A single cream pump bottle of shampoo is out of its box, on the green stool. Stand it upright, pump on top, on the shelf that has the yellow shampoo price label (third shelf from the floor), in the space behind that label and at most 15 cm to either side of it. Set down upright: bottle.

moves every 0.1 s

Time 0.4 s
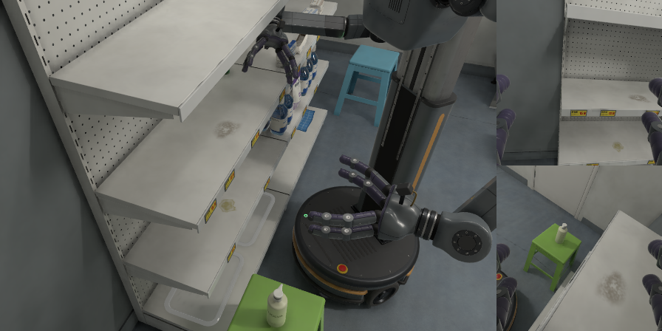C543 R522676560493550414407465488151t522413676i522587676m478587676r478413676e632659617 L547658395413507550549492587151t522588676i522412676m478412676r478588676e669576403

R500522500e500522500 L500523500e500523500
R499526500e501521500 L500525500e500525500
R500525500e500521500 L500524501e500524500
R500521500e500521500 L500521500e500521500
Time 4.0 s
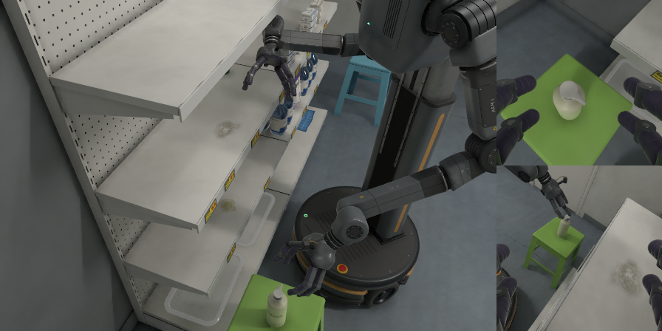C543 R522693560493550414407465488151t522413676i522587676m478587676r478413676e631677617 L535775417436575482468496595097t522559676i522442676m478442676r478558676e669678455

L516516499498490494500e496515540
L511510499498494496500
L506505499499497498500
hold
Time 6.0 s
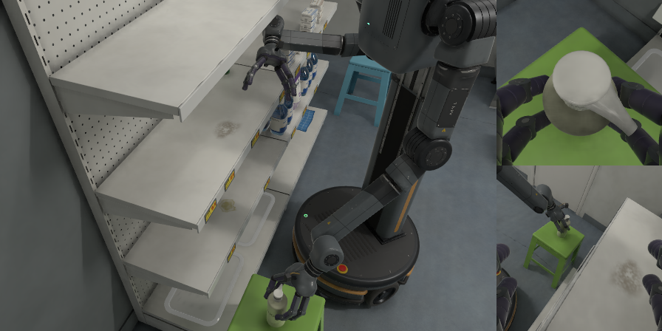C543 R522693560492550414407465488151t522413676i522587676m478587676r478413676e631678617 L525810411443578475460501592058t522539676i522461676m478461676r478539676e633688470

Lt500494500i500505500m500505500r500495500
Lt500494500i500505500m500505500r500499500
Lt500499500i500505500m500501500r500501500
Lt500496499i500505499m500505499r500495499
Lt500489496i500514496m500515496r500483496
Lt500481494i500523493m500525493r500474493
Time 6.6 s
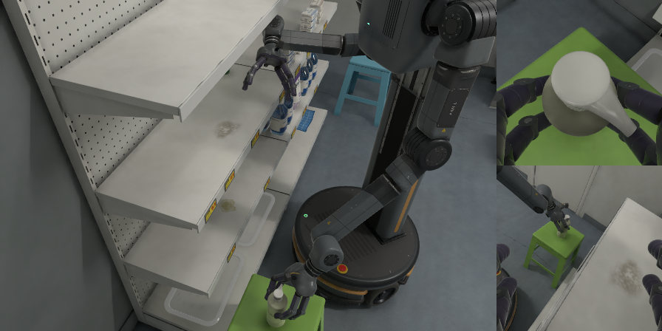C543 R522693560492550414407465488151t522413676i522587676m478587676r478413676e631678617 L525810411443578475460501592049t522534676i522466676m478464676r478536676e633688470

Lt500480494i500526492m500527492r500472492
Lm500527492
hold
Li500526492
hold
L500499500
L500494500e508500496
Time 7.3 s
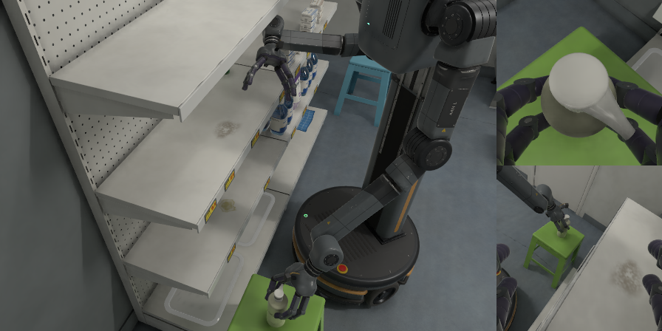C543 R522693560493550414407465488151t522413676i522587676m478587676r478413676e631678617 L526810411443578475460501592047t522533675i522466675m478464676r478535675e633688470

L500488499
L499476499
L499467501
L501468501
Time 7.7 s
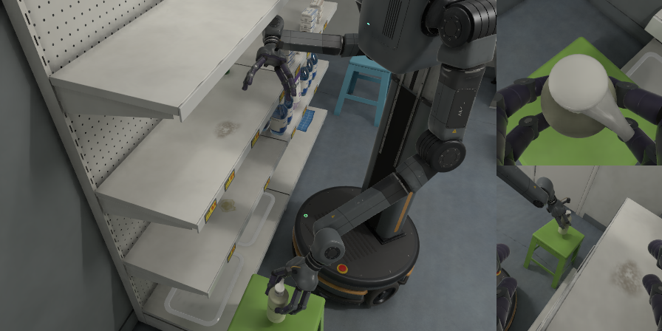C543 R522693560493550414407465488151t522413676i522587676m478587676r478413676e631678617 L525799411443578475460501592047t522532675i522466675m478464676r478535675e642688468

L500476501
L499487500
hold
hold
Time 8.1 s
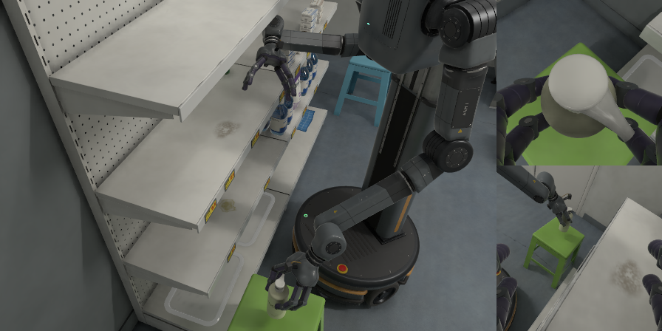C543 R522693560493550414407465488151t522413676i522587676m478587676r478413676e631678617 L525795411443578475460500592047t522532675i522466675m478464676r478535675e646688467

hold
L501492505500502501500
L501484511500503501500e516497494
L502473519499506500500e524494491
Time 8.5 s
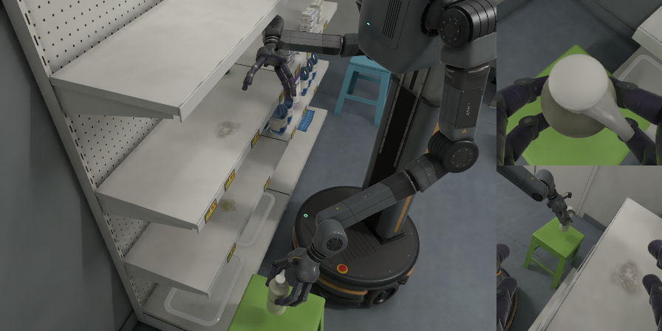C543 R522693560493550414407465488151t522413676i522587676m478587676r478413676e631678617 L525792413442578476462500593047t522532675i522466675m478464676r478535675e650687466

L502465527500508500500e529492488
L502460531500509500500e530490486
L501458533500510500500
L501458533500510500500
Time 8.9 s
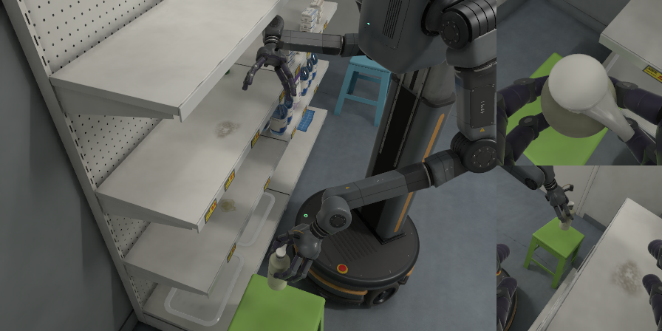C543 R522693560493550414407465488151t522413676i522587676m478587676r478413676e631678617 L526773428439578484477501597047t522532675i522466675m478464676r478535675e662683461

L501458533500510500500
L501458532500510500500e518487481
L501457533500510500500
L502458533501510500500
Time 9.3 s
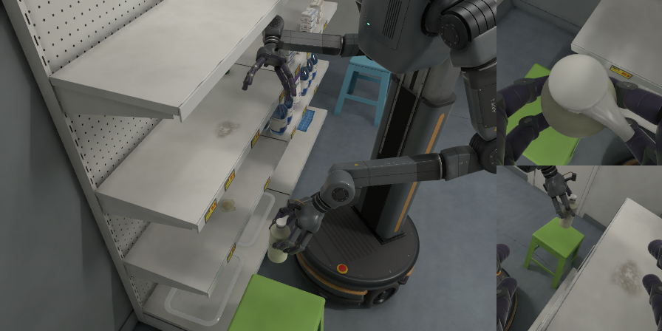C543 R522693560493550414407465488151t522413676i522587676m478587676r478413676e631678618 L527755443438578493491502600047t522532675i522466675m478464676r478535675e671678454

L501457532501510500500
L501458532500510499500e505488481
L500457532500510500500e503489481
L501457532500510500500e501490484
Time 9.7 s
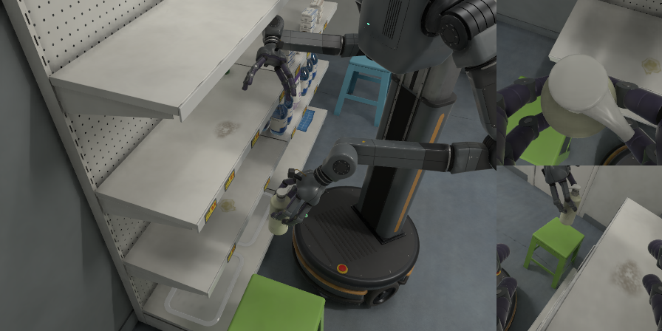C543 R522694560493550414407465488151t522413676i522587676m478587676r478413676e631678618 L527737458438578502506502600047t522532675i522466675m478464676r478535675e674673447

L501457532500510500500e499491485
L501457532500510500500e496493485
L501458533500510500500e493495487
L500457533501510500500
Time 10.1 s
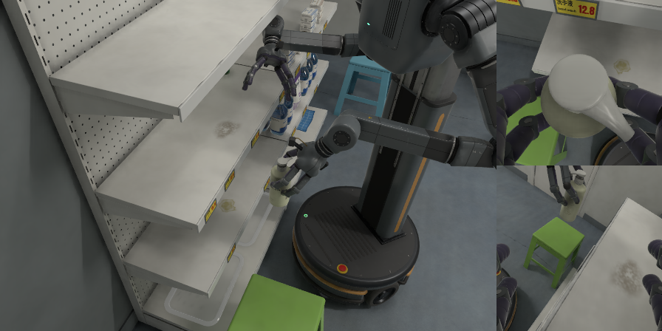C543 R522693560493550414407465488151t522413676i522587676m478587676r478413676e631678618 L528719473439579511521502598047t522532675i522466675m478464676r478535675e673670442

L500458532501510499500
L498458533500510500500
L494459535500510500500
L489461535500510500500
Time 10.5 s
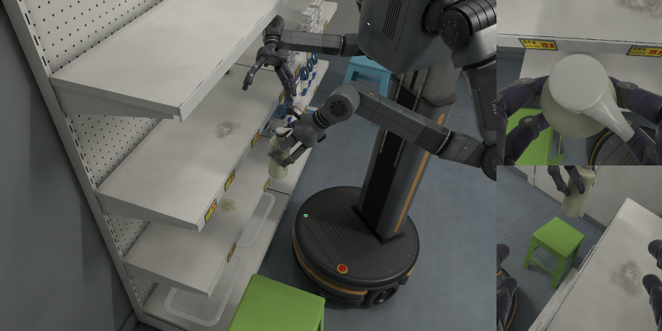C543 R522693560492550414407465488151t522413676i522587676m478587676r478413676e631678617 L526702488442579520535502594047t522532675i522466675m478464676r478535675e666672439

L484465536500510500500
L477470537501510500500e450514504
L470475536501510500500
L464483533500510500500
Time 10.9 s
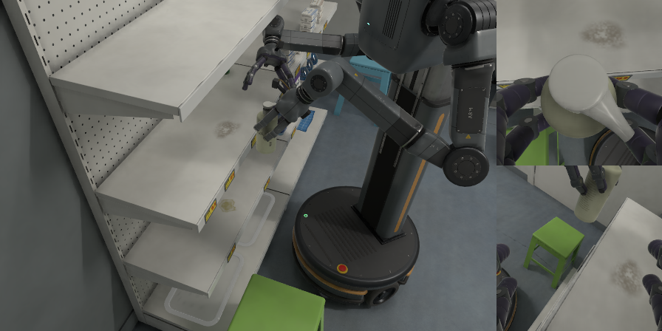C543 R522693560492550414407465488151t522413676i522587676m478587676r478413676e631678617 L517691502445579527547502588047t522532675i522466675m478464676r478535675e644678441

L460490531500510500500
L457496528501506500500
L456501525501502500500
L459505522
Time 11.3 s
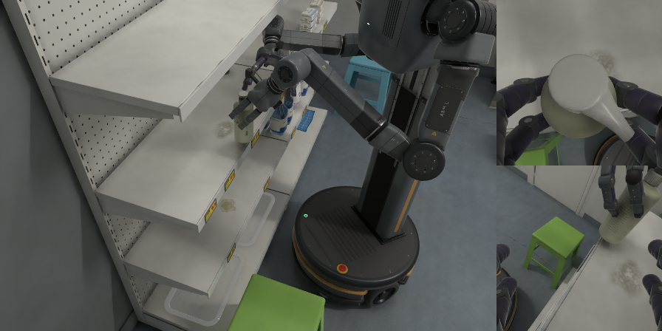C543 R522694560492550414407465488151t522413676i522587676m478587676r478413676e631678617 L496690516449580532555501584047t522532675i522466675m478464676r478535675e621680449

L464506518
L472509514
L480510510
L489508505
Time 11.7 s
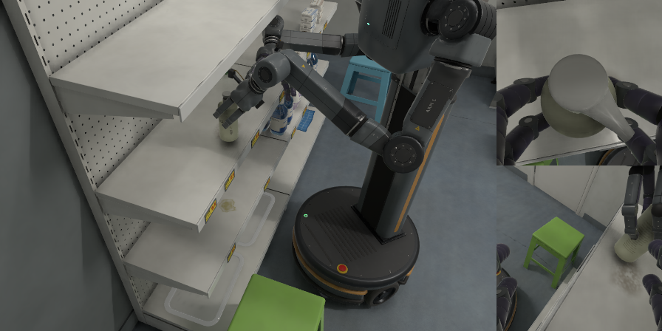C543 R522694560492550414407465488151t522413676i522587676m478587676r478413676e631678617 L485694522449580532555501584047t522532675i522466675m478464676r478535675e610680456

L495506502
hold
L500500499
L500499499
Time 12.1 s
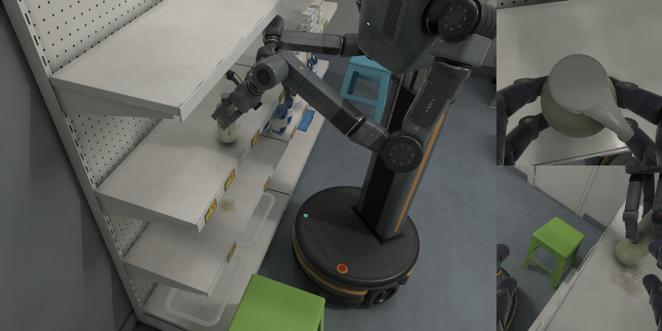C543 R522693560493550414407465488151t522413676i522587676m478587676r478413676e631678617 L484696522448579532555502584047t522532675i522466675m478464676r478535675e609680457

Lt499483496m501528492r501475493
hold
L501501499
L501503499
L501504500
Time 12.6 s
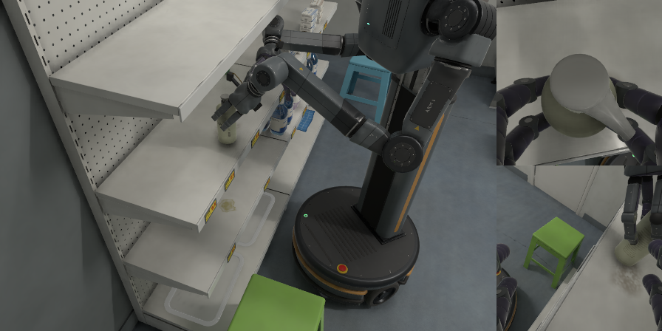C543 R522693560493550414407465488151t522413676i522587676m478587676r478413676e631678617 L484697522448579532555501584047t522533676i522466675m478464676r478535675e610680457

L500504500
L500504500
L501506500e501499497
L500498500e499500500
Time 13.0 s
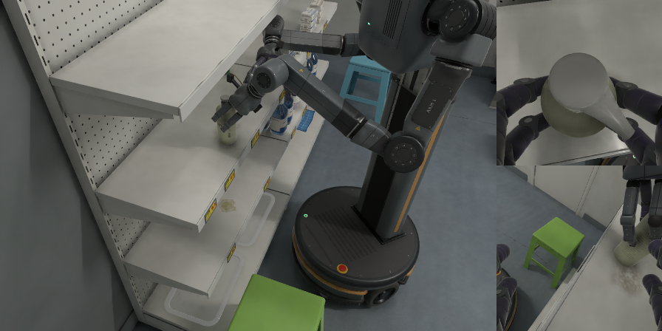C543 R522693560492550414407465488151t522413676i522587676m478587676r478413676e631678617 L484698522448579533555501584047t522533676i522466675m478464676r478535675e610680457

hold
hold
L501499500
hold
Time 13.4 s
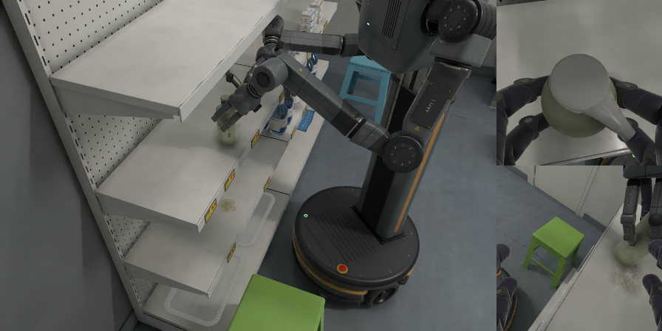C543 R522694560493550414407465488151t522413676i522587676m478587676r478413676e631678617 L484698522448579532555501584047t522533676i522466675m478464676r478535675e610681457

hold
L500501500t500490497i500515496m500516496r500485496
Lt500499500i500502500m500502500r500499500
Lt500501500i500499500m500499500r500501500
Lt500503500i500498500m500498500r500502500
Lt500504500i500497500m500497500r500503500
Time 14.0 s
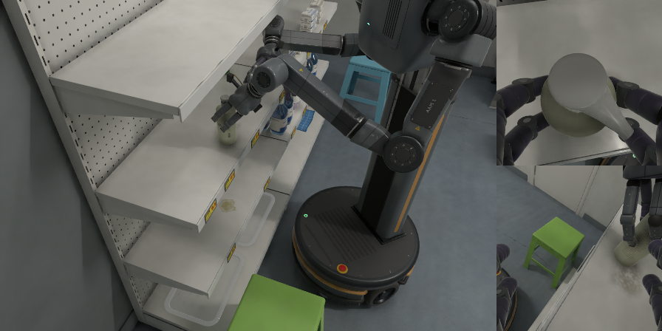C543 R522693560493550414407465488151t522413676i522587676m478587676r478413676e631678617 L484698522448579532555501584051t522534676i522464676m478462676r478537676e610681457

Lt500508500i500494500m500493500r500507500
L502498500t500515500i500484500m500483500r500516500
L504494498t500521500i500478500m500478500r500522500
L508488495t500522500i500478500m500479500r500522500
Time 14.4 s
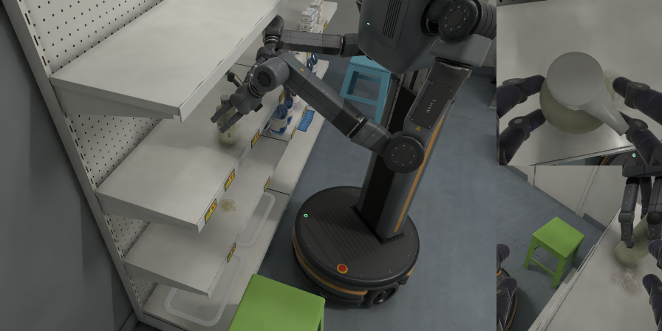C543 R522693560493550414407465488151t522413676i522587676m478587676r478413676e631678618 L485697522448579532555502584081t522550676i522450676m478448676r478551676e611681457

L513485492m500488500r500514500
L521484488r500506500
L529486484
L537490479
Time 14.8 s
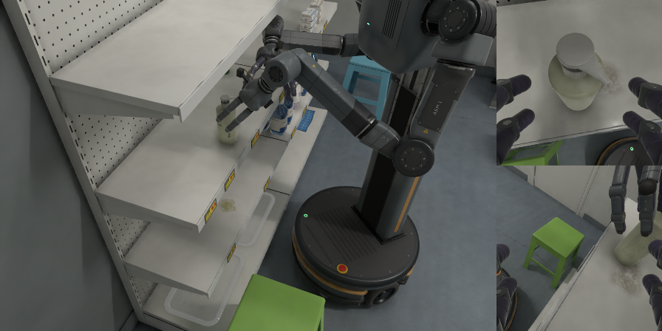C543 R522694560493550413407465488151t522413676i522587676m478587676r478413676e631678618 L494690517448579532554502584109t522564676i522436676m478436676r478564676e617681453

L542493476
L544496475
L543497475e544491476
L538497478
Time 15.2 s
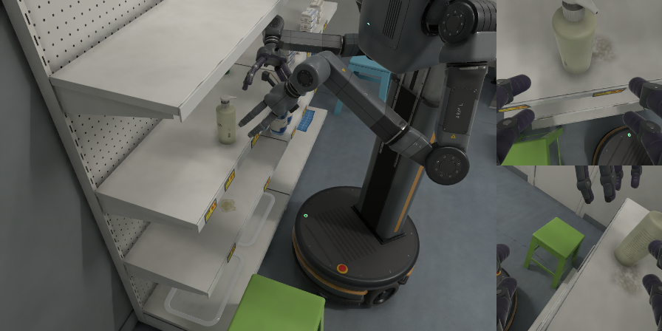C543 R522693560493550413407465488151t522413676i522587676m478587676r478413676e631678618 L510688508448579532554502584109t522565676i522436676m478436676r478564676e636679443

L531497482
L521498488
L513500493
hold
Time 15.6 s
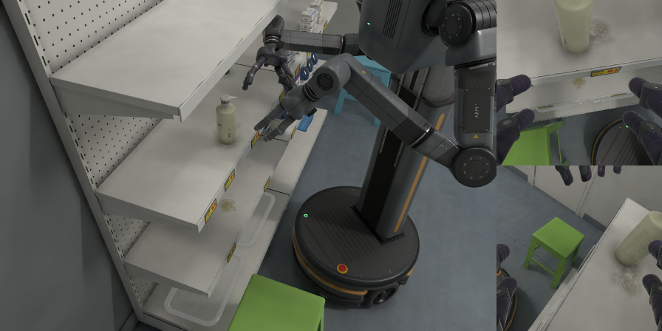C543 R522693560493550414407465488151t522413676i522587676m478587676r478413676e631678618 L523687501448579532555502584109t522565676i522436676m478436676r478564676e648676438

L501500499
hold
hold
hold
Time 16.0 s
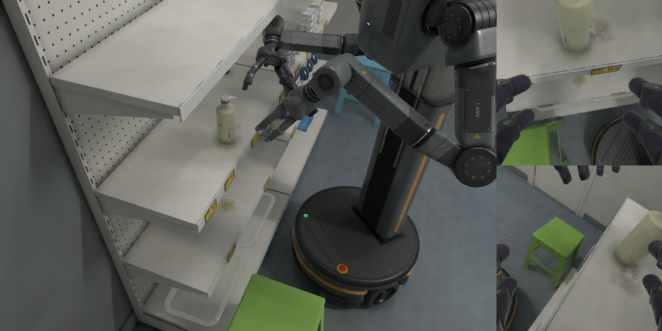C543 R522693560493550414407465488151t522413676i522587676m478587676r478413676e631678617 L523687500448579532555502584109t522565676i522436676m478436676r478564676e648675438

hold
hold
hold
hold
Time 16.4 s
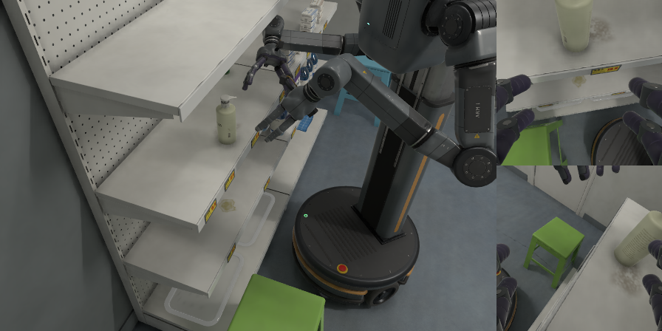C543 R522693560493550414407465488151t522413676i522587676m478587676r478413676e631678618 L523687500448579532555502584109t522565676i522436676m478436676r478564676e648675438

hold
hold
hold
hold
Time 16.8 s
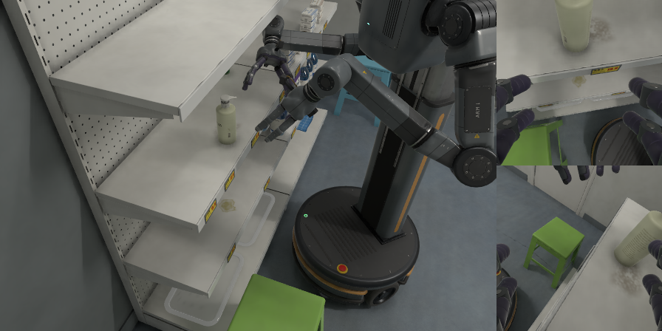C543 R522693560493550414407465488151t522413676i522587676m478587676r478413676e631678618 L523687500448579532555502584109t522565676i522436676m478436676r478564676e648675438

done
